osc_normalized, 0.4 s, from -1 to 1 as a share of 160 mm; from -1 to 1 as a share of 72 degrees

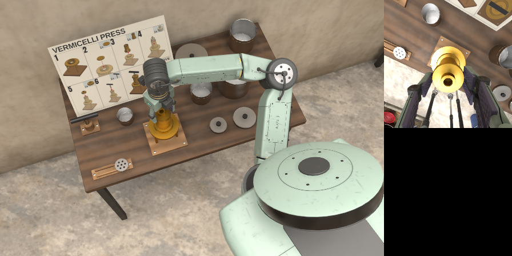R 635 117 204, 0 1 -100, 26 -97 -1, 59. Base. Camera 83 326 1419, 34 -20 -92, -51 -86 0

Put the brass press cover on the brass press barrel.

[-0.005, 0.002, -0.002, 0.000, 0.004, -0.704, 0.18, 0.000, 0.000, 0.000]
